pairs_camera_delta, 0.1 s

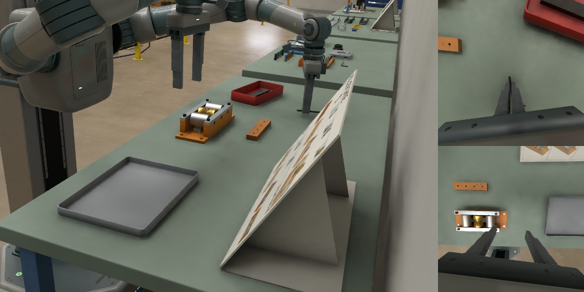R -80 -169 1122, -5 92 39, -47 33 -82, 80. L 287 -122 1452, -5 92 39, 13 -38 92, 5. Base. Camera 467, 5 -92 -39

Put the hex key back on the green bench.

R: position x=+0 y=+0 z=+0 rotation rx=+0.0 ry=+0.0 rz=+0.1 | L: position x=-1 y=+9 z=+5 rotation rx=+0.5 ry=-0.5 rz=+0.0 grip=-5 | base forward=+0 left=+0 turn_left=+0.0
